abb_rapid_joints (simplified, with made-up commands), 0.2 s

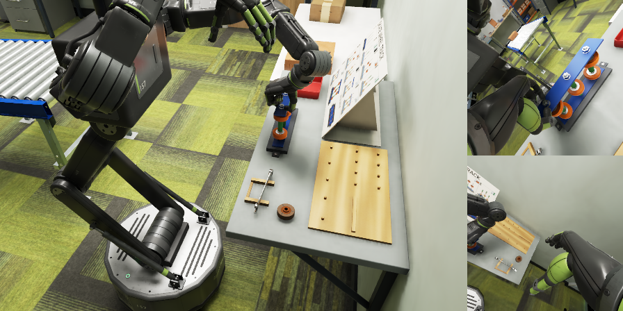R joints 126 37 -70 103 -87 109 -114, 405 -136 1281, 0 0 -100, 100 0 0, 96, tips 15 -12 123, 21 106 124, 4 106 125, -13 107 122, -28 104 102. L joints 97 16 -107 69 120 -111 -150, 456 127 942, 0 0 -100, 92 -39 0, 11, tips 18 -28 107, 18 -63 107, 7 -44 65, -10 -42 58, -21 -41 52. Torso joints 404. Base. Camera 595 -816 1599, -22 71 -67, 96 27 -3
T_ROB_R: MoveAbsJ [125.9,37.0,-70.3,102.5,-86.6,108.8,-114.0], v10, fine, tool0;
T_ROB_R: g_MoveTo 96.0;
T_ROB_R: Set_thumb [15.0,-12.0,123.1];
T_ROB_R: Set_index [21.1,105.6,124.2];
T_ROB_R: Set_middle [4.0,106.2,125.3];
T_ROB_R: Set_ring [-12.5,106.7,121.6];
T_ROB_R: Set_little [-28.1,104.4,102.2];
T_ROB_L: MoveAbsJ [97.0,15.6,-107.2,69.2,119.8,-110.8,-149.8], v10, fine, tool0;
T_ROB_L: g_MoveTo 10.6;
T_ROB_L: Set_thumb [18.0,-28.2,107.0];
T_ROB_L: Set_index [17.7,-63.4,107.2];
T_ROB_L: Set_middle [6.8,-44.2,64.7];
T_ROB_L: Set_ring [-9.8,-41.9,57.6];
T_ROB_L: Set_little [-21.5,-40.7,52.1];
Set_torso [403.6];
Set_base [0.0,0.0,0.0];

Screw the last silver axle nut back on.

T_ROB_L: MoveAbsJ [96.9,15.7,-107.1,69.2,119.8,-110.8,-149.7], v10, fine, tool0;
T_ROB_L: g_MoveTo 12.1;
T_ROB_L: Set_thumb [17.9,-27.9,107.0];
T_ROB_L: Set_index [17.3,-65.2,107.5];
T_ROB_L: Set_middle [6.3,-44.3,70.7];
T_ROB_L: Set_ring [-9.9,-40.6,63.3];
T_ROB_L: Set_little [-20.7,-39.4,57.4];
